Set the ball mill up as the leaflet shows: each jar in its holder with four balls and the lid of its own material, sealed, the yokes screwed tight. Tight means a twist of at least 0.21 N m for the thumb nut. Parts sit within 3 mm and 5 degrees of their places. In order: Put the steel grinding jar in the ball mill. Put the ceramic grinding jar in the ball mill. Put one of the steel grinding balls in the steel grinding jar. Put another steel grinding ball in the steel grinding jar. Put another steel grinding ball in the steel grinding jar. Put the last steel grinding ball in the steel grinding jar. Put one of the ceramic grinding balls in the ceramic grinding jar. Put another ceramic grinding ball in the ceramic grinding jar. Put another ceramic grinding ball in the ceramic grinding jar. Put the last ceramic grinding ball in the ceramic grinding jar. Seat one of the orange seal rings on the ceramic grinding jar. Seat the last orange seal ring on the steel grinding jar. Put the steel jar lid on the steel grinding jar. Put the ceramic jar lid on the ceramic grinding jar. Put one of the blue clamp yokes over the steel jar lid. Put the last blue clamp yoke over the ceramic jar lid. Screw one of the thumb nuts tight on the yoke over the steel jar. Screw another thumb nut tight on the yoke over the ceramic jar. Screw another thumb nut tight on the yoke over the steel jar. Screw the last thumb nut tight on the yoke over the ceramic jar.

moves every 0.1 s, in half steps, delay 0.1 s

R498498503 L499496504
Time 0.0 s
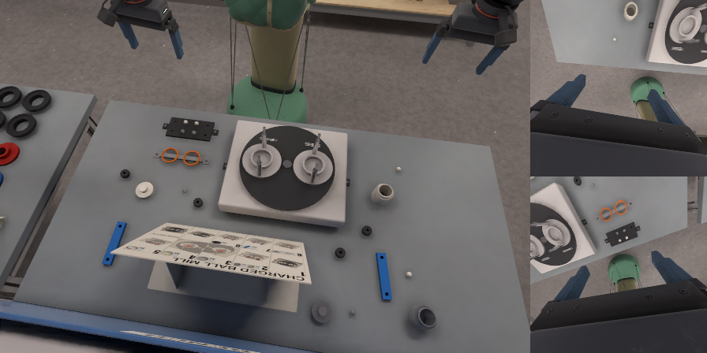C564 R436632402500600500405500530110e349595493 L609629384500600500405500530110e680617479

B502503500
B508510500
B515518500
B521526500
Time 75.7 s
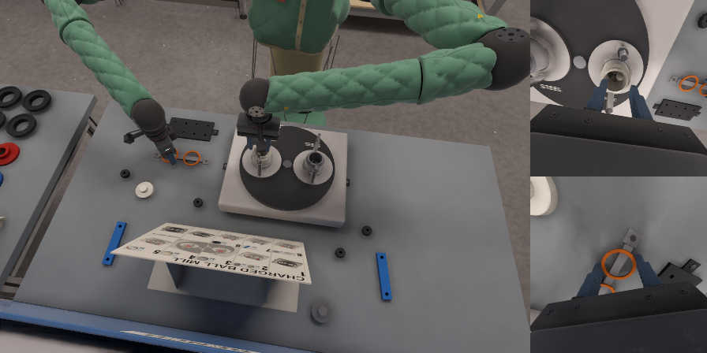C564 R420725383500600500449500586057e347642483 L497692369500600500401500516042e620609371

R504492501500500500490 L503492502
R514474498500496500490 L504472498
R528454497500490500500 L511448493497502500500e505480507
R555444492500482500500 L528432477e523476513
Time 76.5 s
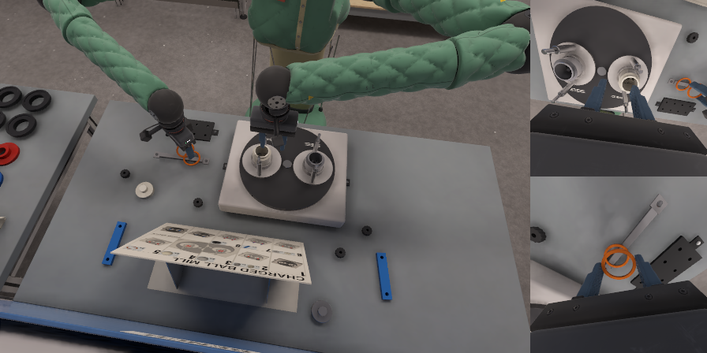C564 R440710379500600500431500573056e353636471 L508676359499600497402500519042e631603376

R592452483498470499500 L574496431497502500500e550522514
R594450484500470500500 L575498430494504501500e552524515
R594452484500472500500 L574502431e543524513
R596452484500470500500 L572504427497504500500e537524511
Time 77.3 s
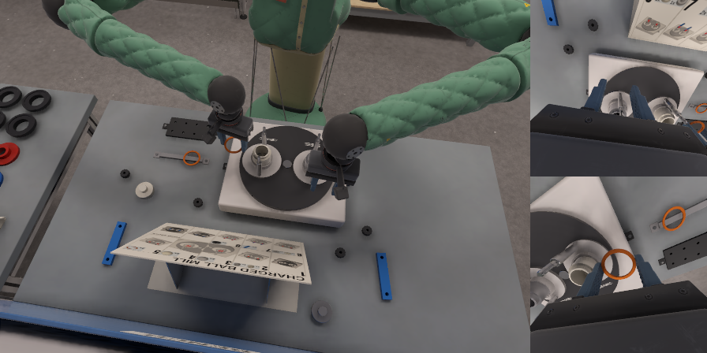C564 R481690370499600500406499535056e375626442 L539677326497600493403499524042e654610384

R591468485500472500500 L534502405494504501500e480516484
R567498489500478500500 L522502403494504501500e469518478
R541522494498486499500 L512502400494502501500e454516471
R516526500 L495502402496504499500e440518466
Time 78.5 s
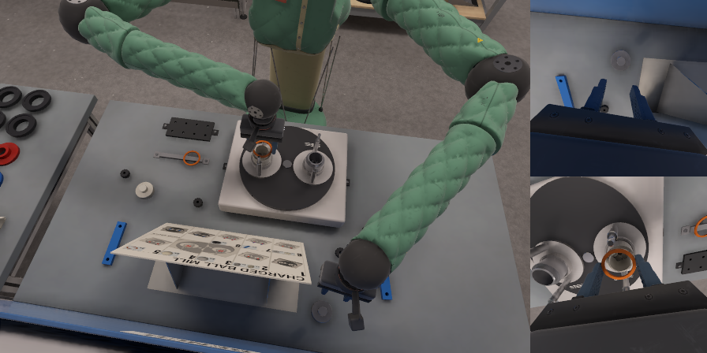C564 R499691367500600500401500516056e390625429 L541696266495599486405500532042e627623370

L490582474494502501500e448558482
L491566485
L493542492
L494518498
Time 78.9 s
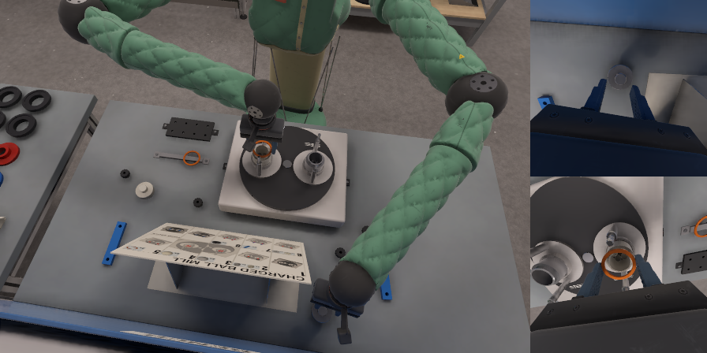C564 R499691367500600500401500516056e389625429 L539713260495599484406500533042e621632367

L498504503
hold
hold
hold
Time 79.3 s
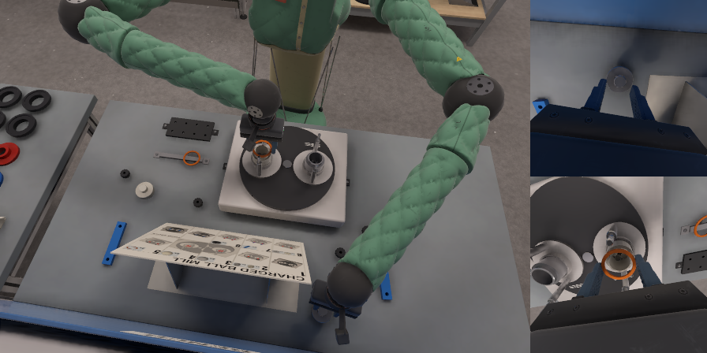C564 R499691367500600500401500516056e389625429 L539714260494599484406500533042e620634367

hold
R498498503 L495494503
R496498505 L493494505
hold
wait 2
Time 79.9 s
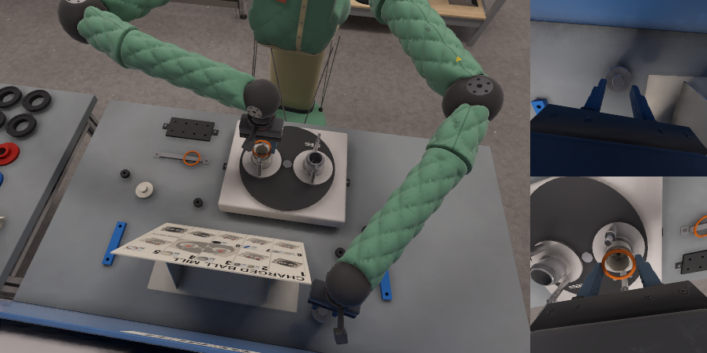C564 R499691367500600500401500516056e389625429 L538714260495599484406500533042e619634367

R499502504498500499500
R499508504498500496500
R499512504
R499514504
R500516503
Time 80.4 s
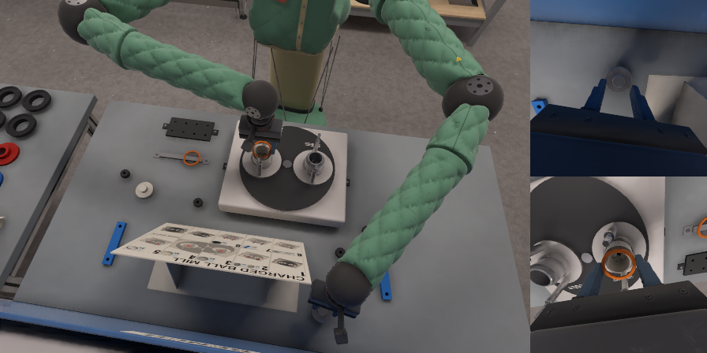C564 R499693367502600499401502516056e388627430 L538714260494599484406500533042e619634367

R499514502
R498508503
R500504503
hold
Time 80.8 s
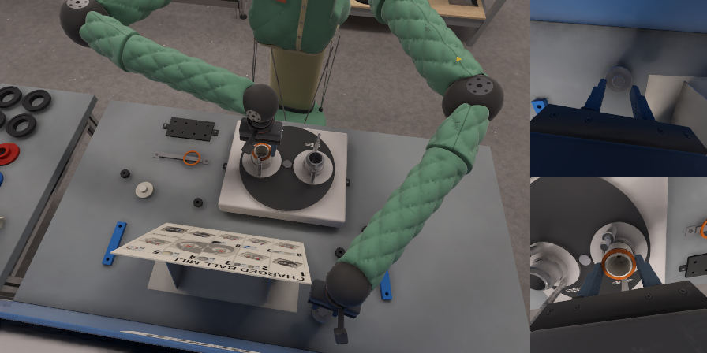C564 R499695367501600499401501516056e388628429 L538714260494599484406500533042e619634367

hold
hold
R498500503
R498496503500500500500
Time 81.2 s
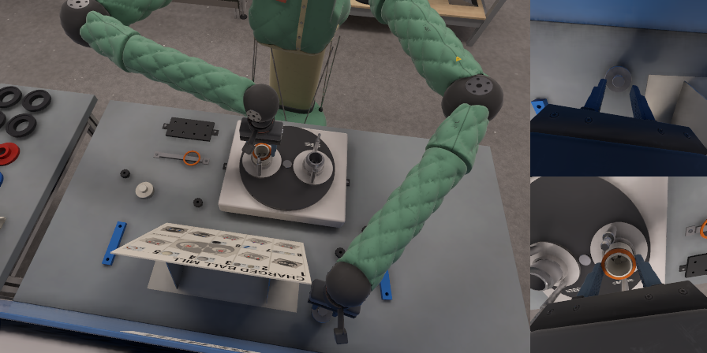C564 R499695367501600499401501516056e388628429 L538714260494599484406500533042e619634367

R498494503501500498500
hold
R500500503500500497500
R500506503e502506497
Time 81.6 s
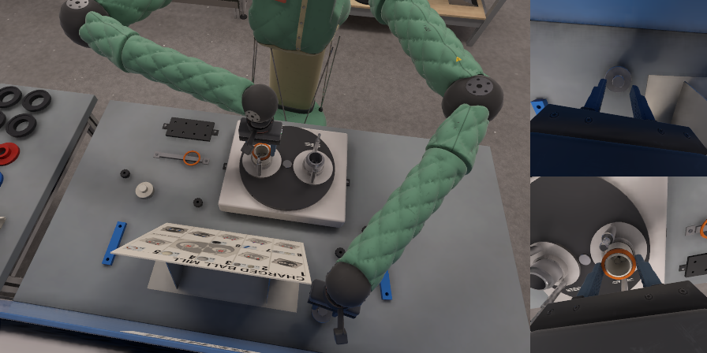C564 R499695367502600500401502516056e388629430 L538714260494599484406500533042e619634367

Re507504495
hold
hold
hold
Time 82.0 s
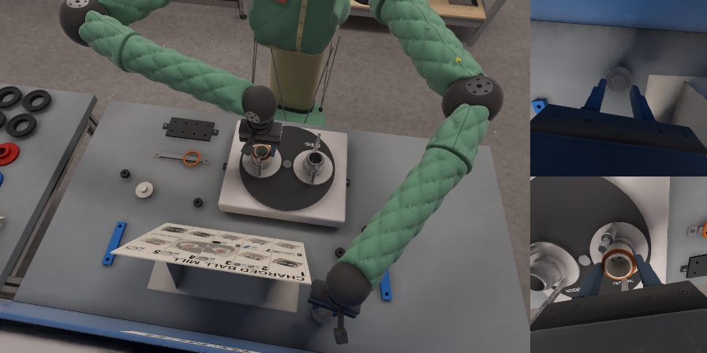C564 R499696367502600499401502516056e388628430 L538714260494599484406500533042e619634367

R499498502500500500516
hold
hold
hold
R499492504
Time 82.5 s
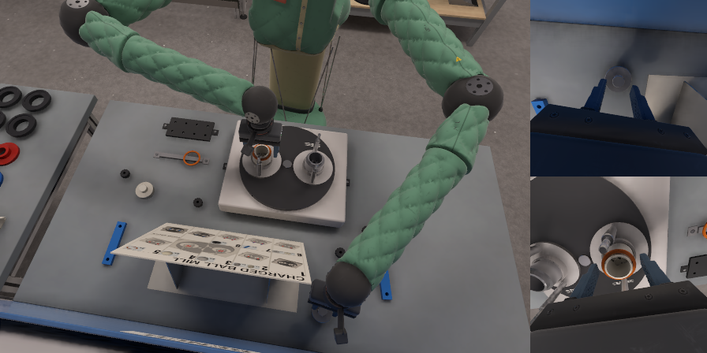C564 R499696367502600500401502516072e388628430 L538714260494599484406500533042e619634367

R493472505500506500500
R482450506500512500500
R452454513500522500500
R418472520500530500500
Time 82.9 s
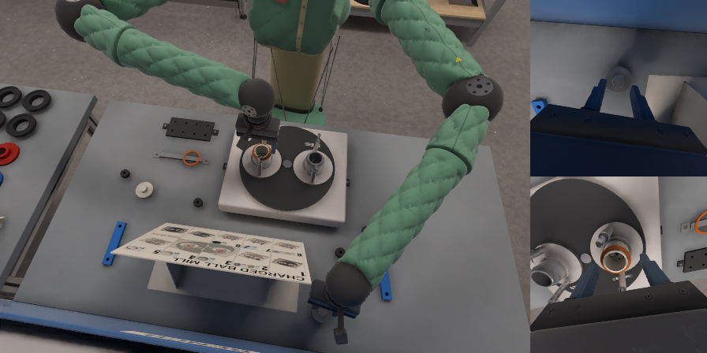C564 R496690368502600499403502523072e387625431 L538714260494599484406500533042e619634367

R403496523500534500500
R399518522502536501500e440518557
R403532520502536501500e447518555
R403536520502536501500
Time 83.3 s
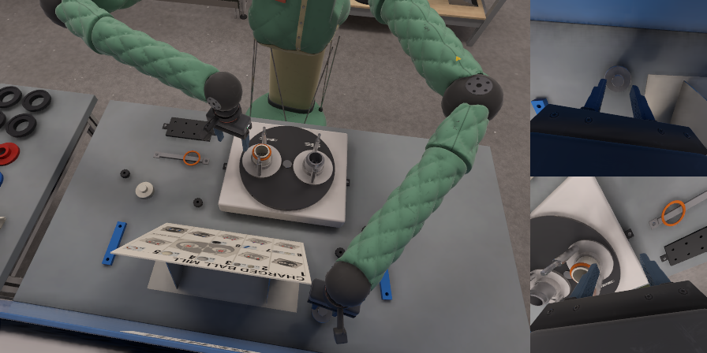C564 R475691372502600499412502547072e373626444 L538714260495599484406500533042e619634367

R404536522502536501500
R403538523502536501500
R406544523502536501500
R413552521499534502500e465530551
